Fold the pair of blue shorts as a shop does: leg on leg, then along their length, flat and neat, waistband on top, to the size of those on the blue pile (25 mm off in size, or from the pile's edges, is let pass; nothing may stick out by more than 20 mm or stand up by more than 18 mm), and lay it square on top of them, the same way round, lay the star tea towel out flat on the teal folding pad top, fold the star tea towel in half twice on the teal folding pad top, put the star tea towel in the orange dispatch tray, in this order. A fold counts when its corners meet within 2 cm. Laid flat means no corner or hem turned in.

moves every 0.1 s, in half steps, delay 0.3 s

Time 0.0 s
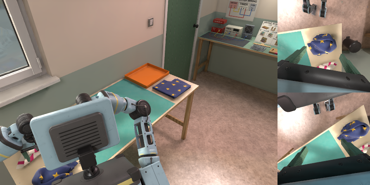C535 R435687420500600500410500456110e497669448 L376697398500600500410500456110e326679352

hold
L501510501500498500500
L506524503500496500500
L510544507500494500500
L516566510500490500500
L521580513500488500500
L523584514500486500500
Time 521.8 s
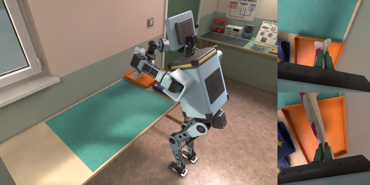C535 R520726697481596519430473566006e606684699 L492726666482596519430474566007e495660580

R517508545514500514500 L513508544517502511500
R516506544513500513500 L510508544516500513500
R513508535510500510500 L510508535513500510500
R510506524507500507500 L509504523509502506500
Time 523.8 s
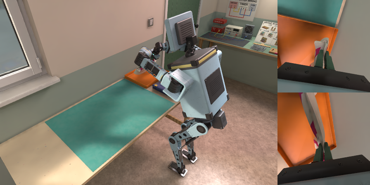C535 R526728716464587535437450559006e623688705 L498729684469586539437450559007e503662589

hold
hold
R506502500499500499500 L506500500499500499500
R514506500496500496500 L513504501496500496500
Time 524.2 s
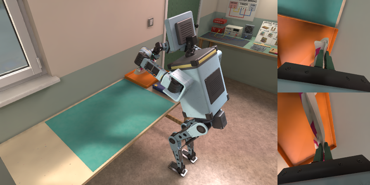C535 R526728716464587535437450559006e623688705 L498729684469586539437450559007e503662589

R525510500491500492500 L524506501493500490500
R533512498487500487500 L533508504490500487500
R535514498486500486500 L535510504489500486500
R537514500486500486500 L535512504487500485500
R534514500486500486500 L533510504487500485500
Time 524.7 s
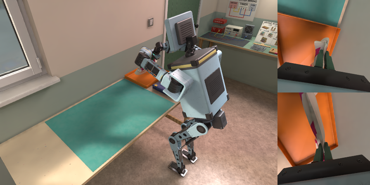C535 R529729715467589532435454561006e624688706 L501730685472589537435454561007e503663590

R533514498486500486500 L533512501487502485500
R531518497486500486500 L533518498489502483500e516514515
R530522496484500485500 L530522496490500482500
R524524496486500483500 L524522496490500482500
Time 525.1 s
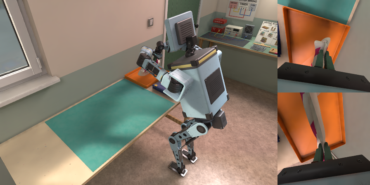C535 R537732715476595522431467565006e627688706 L508732686482594528431467564007e507667595

R518526496489500486500 L518526496491502483500
R508520500493500493500 L507518499496502490500
R501516504496500496500 L501514499497500494500
hold
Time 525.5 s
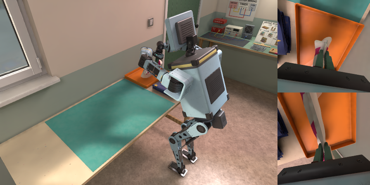C535 R543737715487599512428483568006e627689706 L514736685495598521428482567006e509671598

hold
hold
L500500500
hold
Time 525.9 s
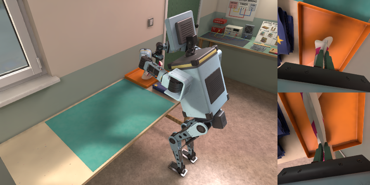C535 R544740715491599508428488568006e626690706 L515739685500598518427488568006e510675598

hold
hold
hold
hold
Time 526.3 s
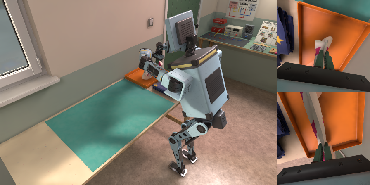C535 R544740715491599508428488568006e626690706 L515739685500598518427488568006e510674598

hold
hold
hold
hold
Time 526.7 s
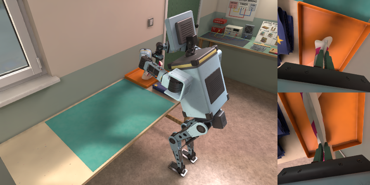C535 R544740715491599508428488568006e626690706 L515739685500598518427488568006e510675599

R497500503 L499502501
R494500503 L496504504
R492502506 L492506506
R489502509 L490506507
R487502510501500501500 L489506509
R487502510 L487506510501502501500
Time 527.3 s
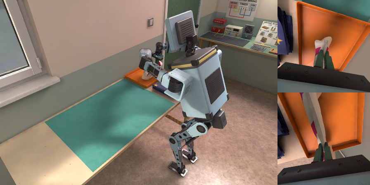C535 R543740716491599508428488568006e625690706 L515740685500598518427488568006e510675599

R489504509 L487506510
R489504509501500501500 L490504510501500501500
R489504509 L490504510
R489504509501500501500 L489506509501500501500
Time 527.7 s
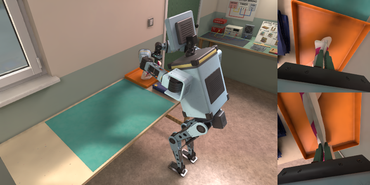C535 R541741718491599509428487568006e623690705 L512741687500598519428487568006e512677600

R490504507 L492506506
L496502504501500501500
R499500501 L497500503
hold
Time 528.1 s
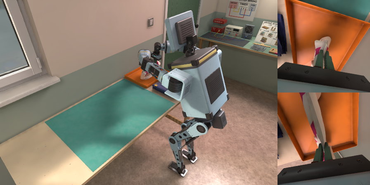C535 R538742719490599509428486568006e621690704 L510742689499598519428486568006e514679602

hold
hold
hold
hold
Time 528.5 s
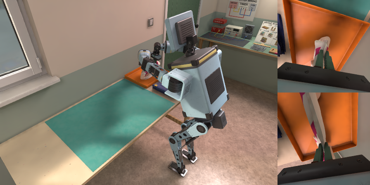C535 R538742720490599510428486568006e620690704 L510742690499598520428485568006e514680602

hold
hold
hold
R497496503503500503500 L497494500501500501500
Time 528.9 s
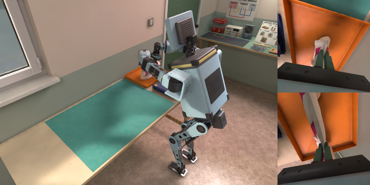C535 R538742720490599510428486568006e620690704 L510742690499598520428485568006e514680602

R494492503504500504500 L494488500503500503500
R493482504507500507500 L490482501506500508500
R489478506510500510500 L487480504509500511500
R485478510511500511500 L483480506510498513500
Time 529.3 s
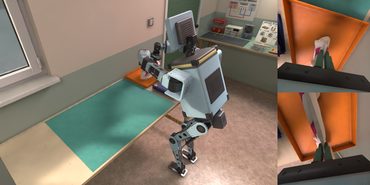C535 R537741720488599511428484568006e620690704 L509742690498598521428484568006e514679602

R480484509513500513500 L479484507509498514500
R476486510514500514500 L473486507510498515500e493478493
R473490510513500515500 L469490509511500517500
R470490510513498515500 L468490507511500517500
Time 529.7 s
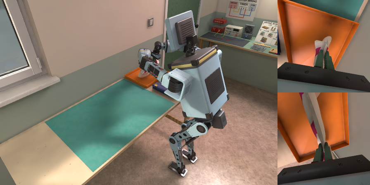C535 R535737721481597518430474566006e621689705 L506738691490596526429474566006e511676600

R470492510513498513500 L469494509510498515500
R475498512511500511500 L475500512509498514500
R479508513510502510500 L477510512506498511500
R482516510507500507500 L482514510506500508500
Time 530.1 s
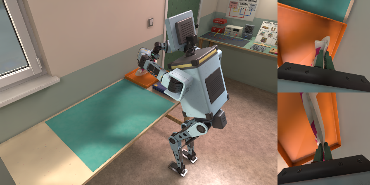C535 R529735723471592527433460562006e622689705 L500735692478592534433461563006e510672598

R485520507504500504500 L486516506503500506500
R496522499500500500500 L494520497500500500500
R504522490496500496500 L503520489496500496500
R511518483490500490500 L510518482493500490500
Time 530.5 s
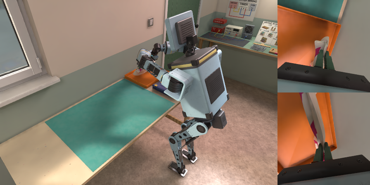C535 R524737726465588532435453560006e620691704 L495737695471588538436453561006e510673598

R517516480487500487500 L514518477489500486500
R517514477487500487500 L515518476489500483500
R517516477487500485500 L515516476489502483500
R515514476486500483500 L515516476489502483500
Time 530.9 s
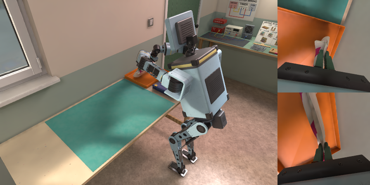C535 R525741723470591528433459562006e619692704 L496742692476591534433459562006e509675598

R514512477487500485500 L515516476489502483500e494506497
R511510483489500489500 L511512480491500486500
R508508489493500493500 L507504487494500492500
hold
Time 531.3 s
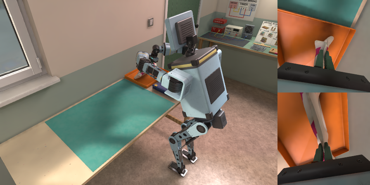C535 R528745718480596519430473565006e617693703 L500745687488596527430473566006e507678597

R503502497499500499500 L500502497499500499500
hold
hold
hold
